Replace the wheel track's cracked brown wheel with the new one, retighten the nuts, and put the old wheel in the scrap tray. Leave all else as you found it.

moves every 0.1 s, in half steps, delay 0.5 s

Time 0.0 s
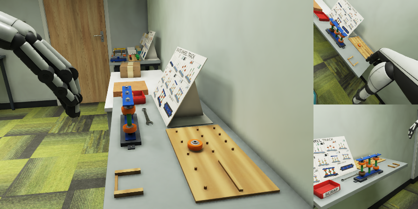C521 R444532331501600500588499547136t521485675i530648677m506649678r482650673l460647646e332462370

hold
B505502500
B517506500
B531512500
B542517500
R502500506 B547519500
B544517500
B535513500
B521508500
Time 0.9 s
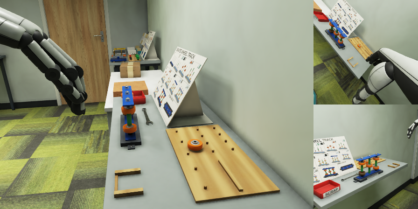C521 R448532336501600500588499547136t521484675i530648677m506649678r482650673l460647646e337462376

hold
hold
hold
hold
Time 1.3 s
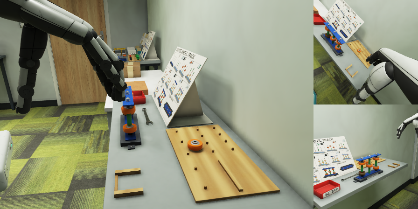C521 R462533353500600499588500547136t521484675i530648677m506649678r482650673l460647646e350462391

hold
hold
hold
hold
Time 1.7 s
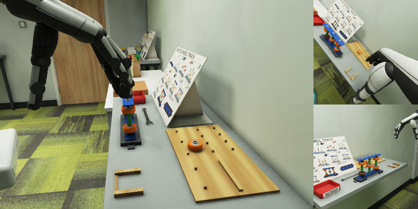C521 R463532353501600500588500547136t521484675i530648677m506649678r482650673l460647646e351462393

Ri498500500m500482499r500493501l500499500
Ri495500500m500444486r500461498l502479508
Ri493500499m502422452r502417467l507436502
Ri494500499m503440433r503421431l510414467
Rm503474448r502458429l506438435
Rr501492460l502479443
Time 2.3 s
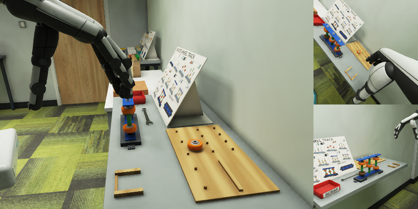C521 R463532354501600500588500547136t521484675i530649677m506648678r482649673l460647646e351462393

Rl500500473
Rr501500497l502500495
Rr501501498l501500497
hold
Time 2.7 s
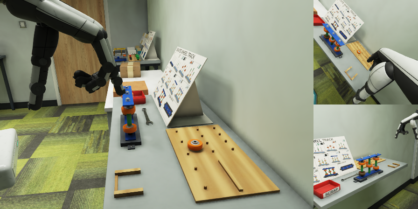C521 R463532354501600500588500547100t521484675i522648676m508564618r485558619l469562629e351462393

hold
Rl500501499
hold
hold
hold
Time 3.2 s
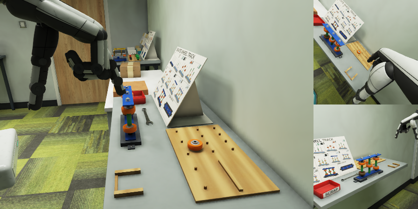C521 R463532354501600500588500547099t521484675i522648676m509562606r486557594l470554586e351462393

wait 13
R501488512t500504501i500488502
R504480528499502498500t500510501i500483502
R508490552497504500500t500512501i500483501
R511506573497504500500t500513500i500487500
R515514587496506498500t500512500i500487500
R516518594498506497500t500512500i500487500
R515518597498506497500t500513500i500487495
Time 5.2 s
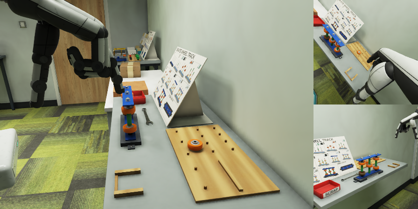C521 R463531355501600500589499546092t521487676i522640677m509562606r486557594l469556584e351462393

R515518597498506497500t500512500i500488487
R515516597498506494500t500510499i502488480
R517516596498506494500t500509494i502490485
R517518596498506497500t500510487i502490493
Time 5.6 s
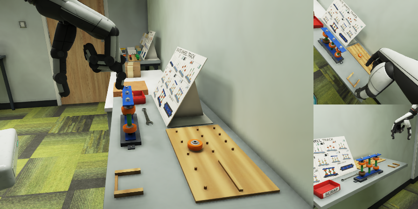C521 R466532372501600497590501543065t522504677i522620678m509562606r486557594l469556584e345462396

R517518596498506497500t501509484i501490499
R515520597499506496500t500506488i500495500
R515518597499506496500t501508491i500495500
R517518596499506496500t502510495
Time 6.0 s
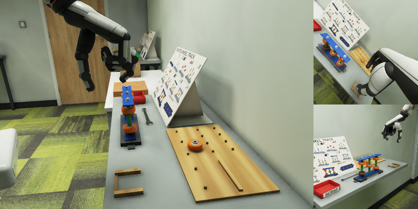C521 R470536393502600494592500538041t522519676i523602660m509562606r486557594l469556584e339463395

R518518598498506497500t502509497
R517518596498506497500t501507499
R517518596499506496500t500503500
R516518594499506496500t500502500
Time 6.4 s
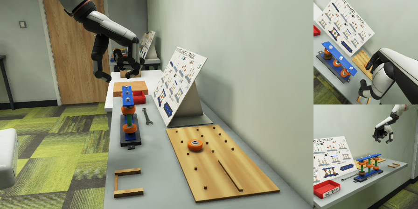C521 R473541414503600492594500533025t523531659i524592657m509561606r486557594l469556584e340463391

R516518594498504497500t500499500
R517518596498504497500t500501499i500497499m500500499r500500499
R516518594500506497500t500502500i500499500r499500500
R516518594500506497500t500502500i500498499l501500500
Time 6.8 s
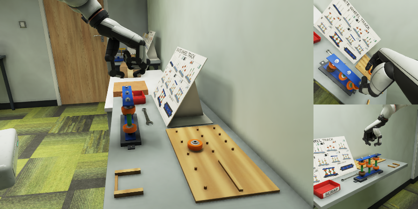C521 R477545435504599489596499528013t524541655i525590657m509561606r486557594l469556584e349462391

R517518593498506497500i500501500m500501501
R517518593498506497500
R515522590498504497500
R511540570500504497500
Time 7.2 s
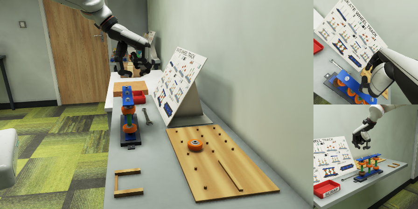C521 R481549457505599486597498524011t524542654i525588657m509561605r486557593l469556584e360462397

R507560545500502497500
R502580519
R500590503502500499500
R496596495
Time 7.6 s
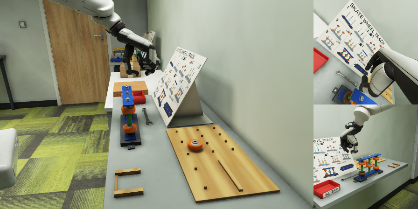C521 R485553478505599484598498519010t524544654i525589657m509562606r485557594l470556584e373466409

R496594495
R498578497
R499560496
R499532496
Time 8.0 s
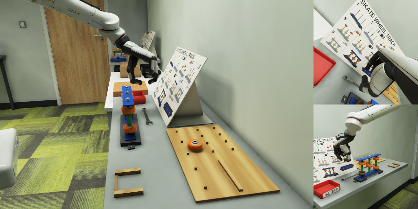C521 R486568487506598482598497517010t524544654i525589657m509562606r485557594l470556584e380471419

hold
hold
hold
hold
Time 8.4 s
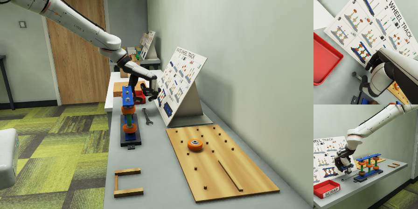C521 R486587487506598483598497517010t524544654i525589657m509562606r485557594l470556584e385474423

hold
R499496496
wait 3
R498516497
R495532494500502500500
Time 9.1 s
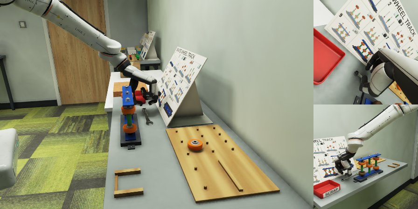C521 R486590487506598483598497517010t524544654i525589657m509562606r485557594l470556584e386475424

R495536494
R498528497
R499522498
R499516498
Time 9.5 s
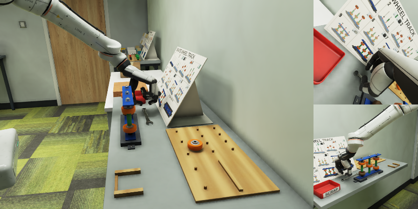C521 R486590486506598483598497517010t524544654i525589657m509562606r485557594l470556584e386475424

hold
R496506498
hold
R498506497500500500500
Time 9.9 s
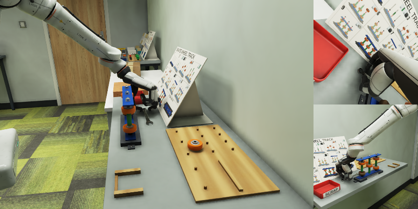C521 R486597486506598483599497516010t524544654i525589657m509562606r485557594l470556584e388477426

Ri500500501
hold
hold
R496504498t501500501i500500502
R496502498
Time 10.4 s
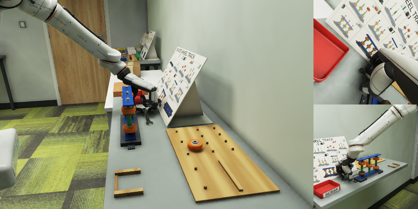C521 R486598486507598484599496516010t524544654i525589656m509562606r485557594l470556584e388477426

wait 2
Rt500503500i500497500
R498504497t499505500i500495500
hold
Rt500503500i501495500
Rt500502500i500495500
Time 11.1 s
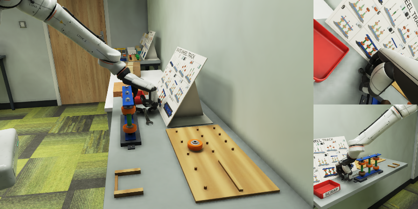C521 R486598486507598484599496516010t525544655i525589657m509562606r485557594l470556584e388477426

R498502497t500502500
Rt500503500i500496501
Rt500504500i500496501
Rt500504500i500495501
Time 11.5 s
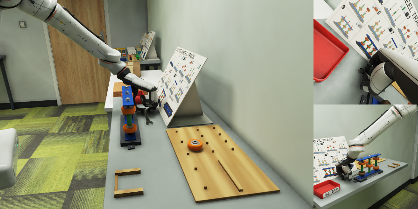C521 R486598486507598484599496516003t524549655i525585656m509562606r485557594l470556584e388477426

Rt500500499i500499499
Rt501503498i501497498m500500497r500500497l500500498
Rt501503497m500499495r501500496l501500496
Rt501504498i501496499r500500496
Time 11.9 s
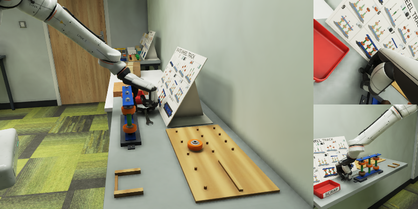C521 R486598486507598484599496516000t524551655i526580657m509562606r485557594l470556584e388477426

Rm500500495r500500496l501501496
Rm500500495r500500496l501501496
Rm500500496r500501496
Rm500500496r500501496l500501497
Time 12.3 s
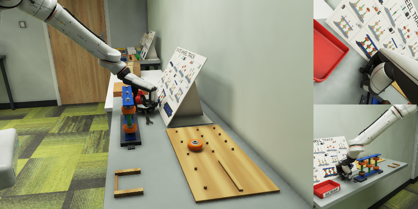C521 R486598486506598484599496516000t524552655i526580656m509562604r485557592l470556583e388477426

Rm500500496l500501497
R497500500m500501497r500501497
R497498502
R496498508m500501498r499502498l500501499
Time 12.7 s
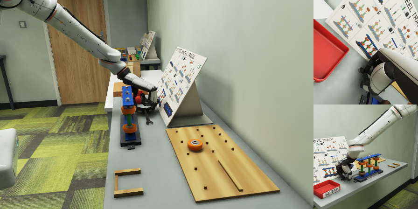C521 R486598486507598484599496516000t525552655i526579656m509562597r486557587l470557578e388477426

R497498515t500503499i500497499m500501499r499502499
R496498524t500502499i500498499m500500501r500501501l500500501
R495498532m500500503r500500502l501499502
R494498538m500499504r500499503l501499503
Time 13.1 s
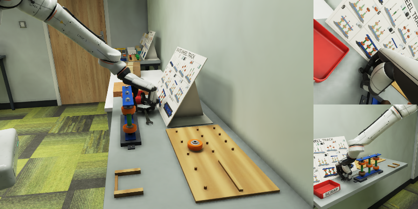C521 R486598486506598484599496516000t525551655i526579657m509562593r486558583l470558575e388477426

R493498543t500503499
R495498545
R496498541
R496498524
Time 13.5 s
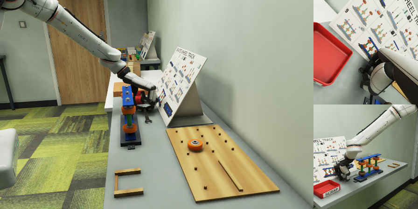C521 R485597492506598483599497516000t524551655i526579657m509563593r486559583l469558575e389479429

R498498507t500503498
hold
R500498497
Rt500502499i500499499
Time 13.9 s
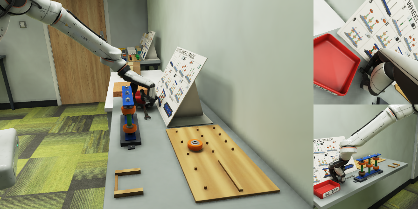C521 R484598500506598483599497516000t524551655i526579656m509562596r486559585l470557577e389481433

Rt500501500i500499500
R500496497t500499500i500501500
Rt500498500
Rt500498500i500502500
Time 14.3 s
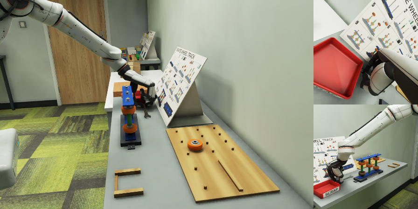C521 R484597503506598483599497516000t524551655i526579657m509562596r486559585l470557577e390483435

Rt500495500i499506500m500500503r500499503l500499502
Rt500494500i499508500l501498504
Rm500500503r500501505l501498504
Rt500498500m499500503r500500503l501499503
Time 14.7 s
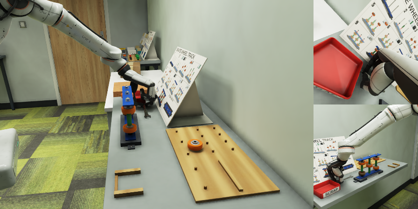C521 R484597503506598483599497516000t524551655i526580657m509562596r486559585l470557577e390482435

Rm499500506r500500503l500500503
Rm500500503r500500503
Rm500500503r500500503l500500502
R499494498m500500502r500499502
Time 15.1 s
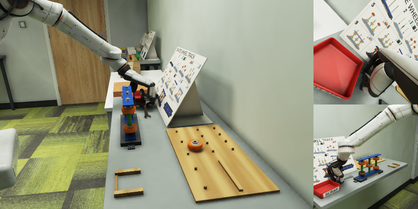C521 R484597503506598483599497516008t524545655i525587657m509562599r486558588l470556580e390482435

R499478498
R499462496
R500454487
R503456475
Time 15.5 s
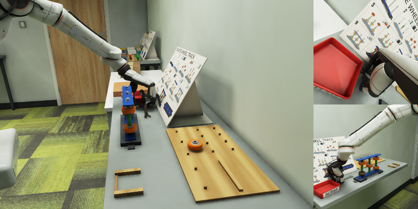C521 R484597503506598483599497516010t524544655i525589657m509562603r486558592l470555584e390482435

R507464454501500502500
R510472439502500503500
R510482439
R508492448
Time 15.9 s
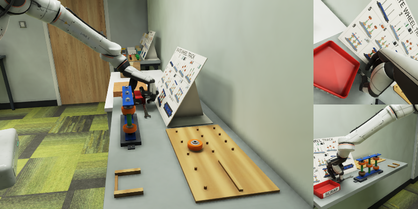C521 R484591502506598484599496517010t524544655i525589657m509561605r486557594l470555584e388480432

R503512468500502503500
R500526484
R501522494
hold
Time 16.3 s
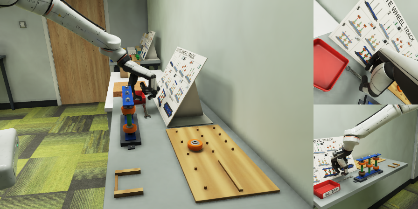C521 R486585492505599485599497517010t524544655i525589657m509561605r486557594l470555584e386476426

hold
hold
hold
R497514500
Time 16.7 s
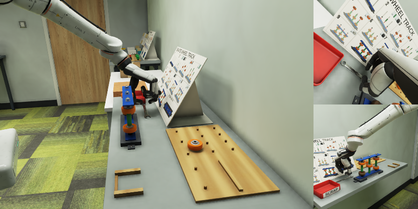C521 R486589486504599485599499516010t524544655i525589657m509561605r486557594l470555584e386475423

R496530501
R497536500
R499530498
R498522497
R498514497
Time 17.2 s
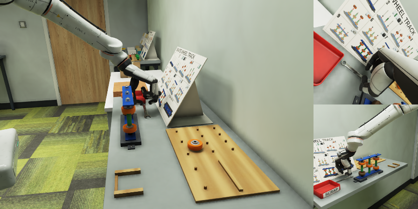C521 R487589486504599485599498516010t524544655i525589657m509561605r486557594l470555584e386475424

R499506498
R499502498
hold
hold
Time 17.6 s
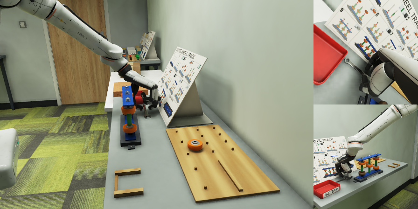C521 R486596487504599484599499516010t524544655i525589657m509561605r486557594l470555584e388477426

Rt500505500i500496501
hold
Rt500504500i500495501
Rt500503500i500495500
Ri501495500
Rt500503500i501495500
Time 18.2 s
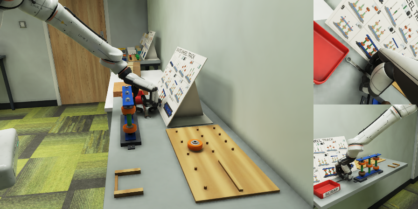C521 R486598487504599485599498516010t524544655i525589656m509561605r486557594l470555584e389478427

Rt500504499i500495500
Rt500500499i500495500
Rt500501498i500499499r500500499
Rt501504498i501497498m500500496r500500496l501501497
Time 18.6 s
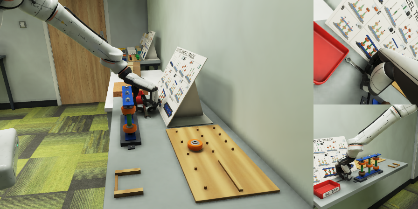C521 R486598487504599485599498516002t524549655i525584657m509561605r486557594l470555584e389478427

Rm500500495l501501496
Rr500500496
Rm500500495r500500496l501501496
Rr500500496
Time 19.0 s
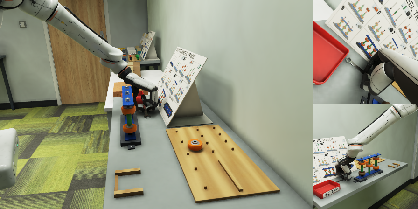C521 R486597487504599485599498516000t524550655i526580657m509561605r486557594l470555584e389478427

Rm500500496r500501496l500501497
R498496497m500500496r500501496l500501497
R498488497
R499480498i500497499m500501497r499501498l500501498
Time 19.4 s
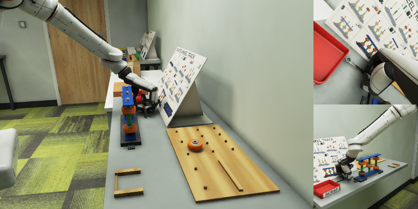C521 R486598487504599485599498516000t524551655i526580656m509561600r486557590l470556581e389478427

R500474500t500502499i500498499m500501500r499502499l500501500
R502466499m500501502r499501501l500500501
R500450497m500500503r500500502l501499502
R500430497r500500502
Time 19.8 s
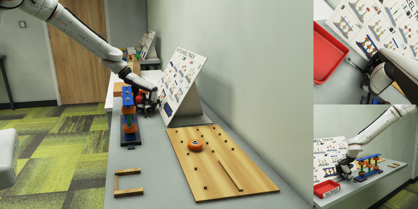C521 R486598487504599485599498516000t524551655i526580656m509562595r486558584l470558576e389477426

R500408500
R499392498t500503499i500497499m500500501
R499382496
R499386483501500502500t500503499i500497499m500500499r500500499l500500499
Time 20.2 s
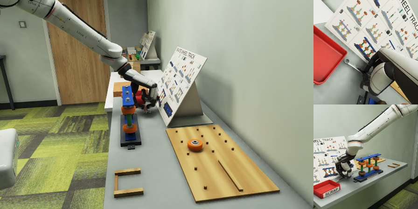C521 R486593487504599485599498516000t524551655i526580657m509563593r486559583l469559575e387476425

R500396462501498502500t500503499m500501498r500501498
R500422432501496502500t500503501i500497501m500500510r500498509l500498508
R499452404504496502500t500503501i500497501
R498476384507494502500t500503501
